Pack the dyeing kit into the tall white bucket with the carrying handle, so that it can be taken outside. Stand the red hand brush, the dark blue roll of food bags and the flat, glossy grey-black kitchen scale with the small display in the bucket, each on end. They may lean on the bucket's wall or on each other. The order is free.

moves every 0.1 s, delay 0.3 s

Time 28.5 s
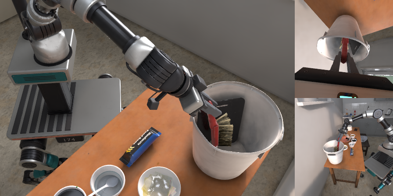C550 R547670372564576514479500598022e438591418

R498521500
R499514500
hold
hold
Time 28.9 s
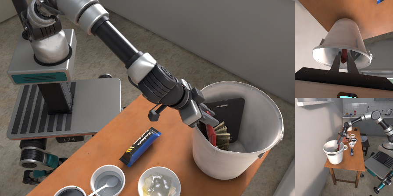C550 R547680372564576515478500598022e439594415

hold
hold
R500500500500500500514
R500500500500500500512
hold
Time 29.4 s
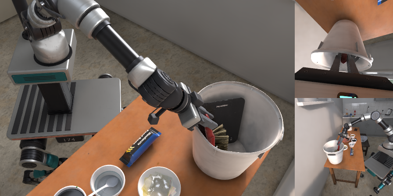C550 R547681372564576515478500598022e439595414

hold
R497493500500500500503
R492479499
R486461497500500500510
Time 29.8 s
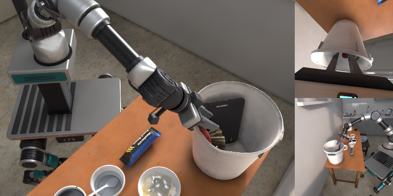C550 R547681372564576515478500598036e439595414

R480446496
R468446495500497501516
R454456494499492501500
R440477492499487502511
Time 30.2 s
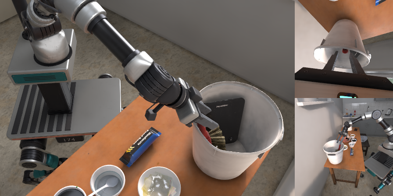C550 R543672371564576514478500598047e436590417

R432499492500484502500
R430517493500482502500
R430531494500481502500
R433539494500480501500
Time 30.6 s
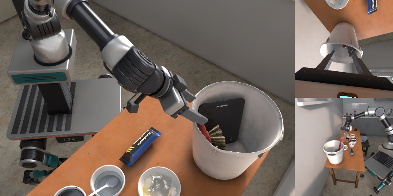C550 R527662368561577520468501595074e427585418

R435545495500480502500
R438550496499481502505
R441553497499482502500
R445557498499483502500
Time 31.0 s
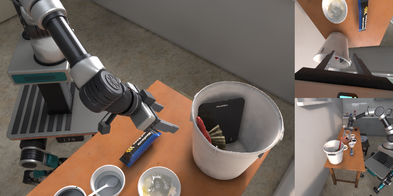C550 R506672366554578532449501586074e420587412

R450560499500484502497
R457562500500486502500
R465562502500488501500
R474559504499490501500
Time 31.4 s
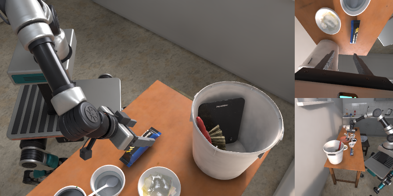C550 R488690365546579540434501575077e416593404

R483555506499493501500
R491543505499495501500
R496527504
hold
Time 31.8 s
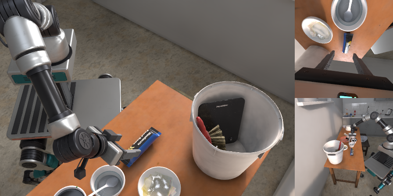C550 R478709366540580545425500566076e415602397

R499504501500500500500
hold
hold
hold
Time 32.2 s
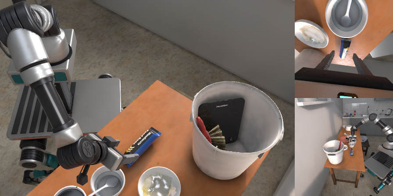C550 R477715367539580546423500564076e415605394

R503513503
R505526506
R508537509
R508540509500500500496
R507538508
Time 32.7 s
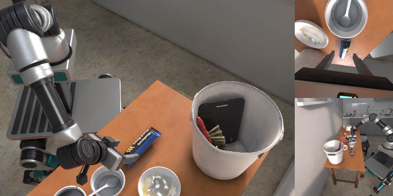C550 R477717367539580546424500565076e415606394

R506535508
R505529506
R505524505
R503516503
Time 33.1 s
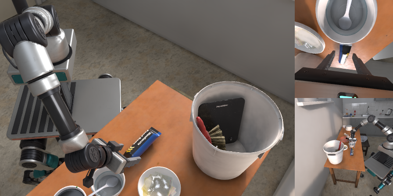C550 R480729370539580546424500564072e417613390

R502509501499501500503
hold
R500501501500500500460
R500500500500500500460
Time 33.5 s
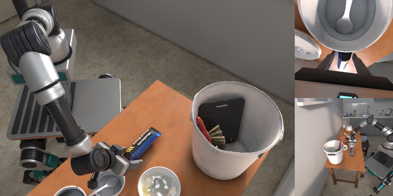C550 R481736371539580546424500564072e418617389

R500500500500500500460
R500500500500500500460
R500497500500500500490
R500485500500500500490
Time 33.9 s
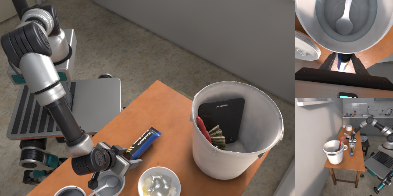C550 R481737371539580546424500565052e418617389

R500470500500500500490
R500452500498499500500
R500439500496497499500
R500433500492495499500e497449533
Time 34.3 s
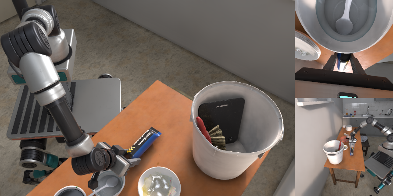C550 R481735371539580546424500565050e418614390

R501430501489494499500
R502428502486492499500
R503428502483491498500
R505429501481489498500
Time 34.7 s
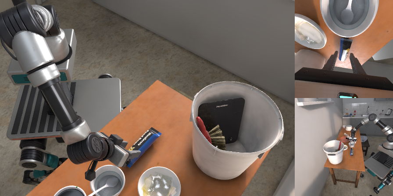C550 R481717371539582542422505562050e416599399

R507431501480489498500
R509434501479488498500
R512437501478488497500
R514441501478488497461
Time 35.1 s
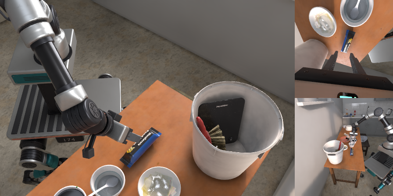C550 R482694371537588530417517553050e414583414

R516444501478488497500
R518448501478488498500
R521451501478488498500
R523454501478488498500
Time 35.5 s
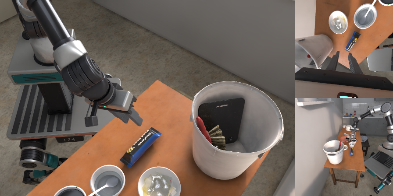C550 R486674372537592513412531536016e412573430

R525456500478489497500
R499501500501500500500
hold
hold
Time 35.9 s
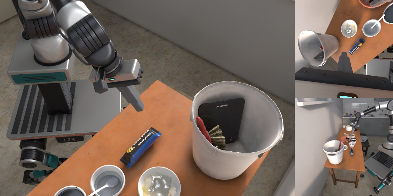C550 R491661372539592498409538518000e411569439

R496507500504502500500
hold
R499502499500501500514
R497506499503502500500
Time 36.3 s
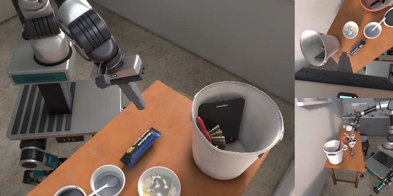C550 R491661372539592498409538518000e411569439

R494513497507504501522
R490522494512506501500
R487529493516507502524
R484535492519509502500
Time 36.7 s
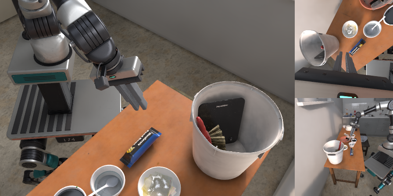C550 R491662372539592499410538520025e411570438

R483538491520510502520
R482541491521510502500
R483542492521510502500
R484544492521510502500
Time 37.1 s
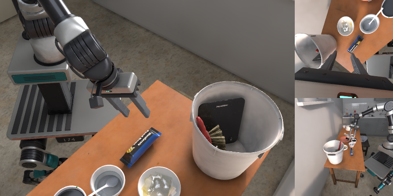C550 R487671370537592512411531533069e413575427

R484546492521511502500
R485550493521511502500
R487554495520510501500
R491556497518509501500
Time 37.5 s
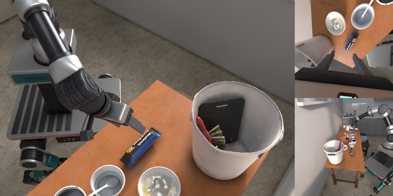C550 R482682367537589526414521547076e414582416

R494556500515508501500
R498553502511506501500
R500548504508504501500
R501535504
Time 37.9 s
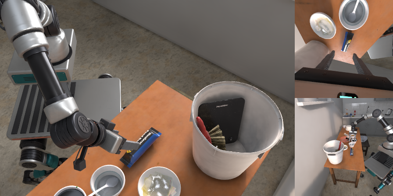C550 R478701365539581543421506560076e414598399

R501521503
R501509502500501500500
hold
hold
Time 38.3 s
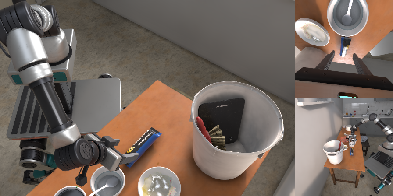C550 R478715366540578548423500564076e415607393

hold
R503513503
R505526506
R508537510
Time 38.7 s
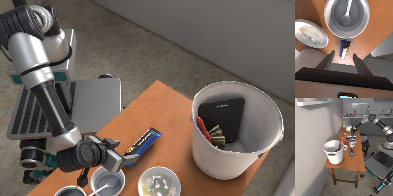C550 R478716367541578548424500565076e415607393

R508540510500500500503
R508538510
R507534508500500500494
R505528506
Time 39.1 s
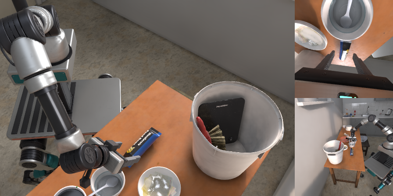C550 R479722368541578548424500565076e416610392

R504523505
R502515503
hold
hold
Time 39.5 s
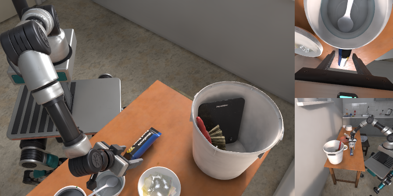C550 R481734371540578548424500564072e419617389

R500501500500500500460
R500501500500500500460
R500500500500500500460
R500500500500500500460
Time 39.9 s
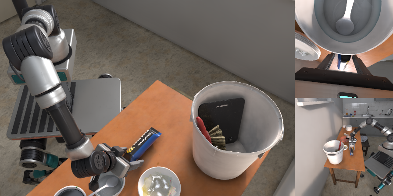C550 R482737372541578548424500565072e419618388

R500500500500500500490
R500500500500500500490
R500500500500500500490
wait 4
R500488500
R500474500
R501456500498499500500
R501443500497498499500
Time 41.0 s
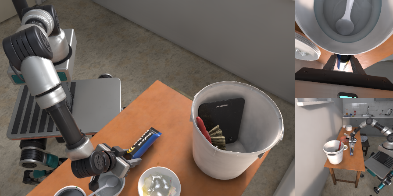C550 R482737372540578548424500565050e419618388

R501433500493496499500
R501428501490494498500
R502426501486492498500
R503426501484491498500
